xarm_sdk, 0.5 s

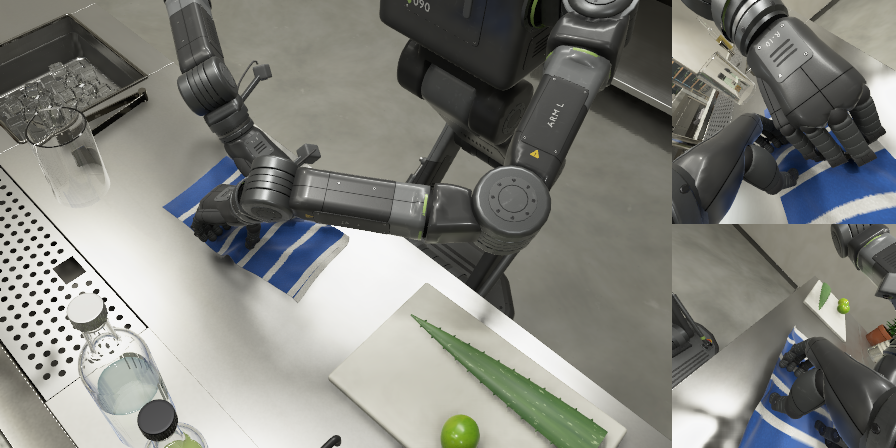R 401 -50 16, 0 2 -100, -15 99 2, 42, tips 15 20 124, 21 76 125, 4 78 125, -13 76 122, -28 77 109. L 499 -35 15, 0 -1 -100, -15 99 -1, 42, tips 15 -20 124, 21 -75 125, 4 -78 125, -12 -75 122, -28 -77 109. Camera 850 549 862, -44 -45 -78, -72 70 0
right.set_servo_cartesian([400.5, -49.7, 15.5, 179.0, 0.3, -171.4])
right.set_gripper_position(375)
right.move_thumb(14.9, 19.7, 123.9)
right.move_index(21.0, 75.9, 125.2)
right.move_middle(4.4, 78.1, 125.3)
right.move_ring(-12.7, 75.7, 122.1)
right.move_little(-27.7, 77.1, 109.4)
left.set_servo_cartesian([498.6, -35.5, 15.5, -179.5, 0.0, -171.4])
left.set_gripper_position(369)
left.move_thumb(15.0, -20.0, 123.9)
left.move_index(20.8, -75.1, 124.8)
left.move_middle(4.2, -78.2, 125.0)
left.move_ring(-12.1, -75.4, 122.0)
left.move_little(-27.7, -77.1, 109.1)

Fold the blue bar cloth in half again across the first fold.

right.set_servo_cartesian([400.5, -50.0, 11.5, 178.7, 0.1, -171.4])
right.set_gripper_position(167)
right.move_thumb(16.2, 33.3, 121.5)
right.move_index(21.0, 66.0, 124.4)
right.move_middle(4.4, 69.3, 124.2)
right.move_ring(-12.6, 67.4, 122.1)
right.move_little(-27.8, 69.4, 109.4)
left.set_servo_cartesian([499.3, -34.9, 10.3, -179.3, -0.2, -171.4])
left.set_gripper_position(168)
left.move_thumb(15.7, -32.9, 122.1)
left.move_index(20.8, -65.6, 123.7)
left.move_middle(4.2, -70.5, 124.3)
left.move_ring(-12.0, -66.8, 122.0)
left.move_little(-27.7, -68.9, 109.1)
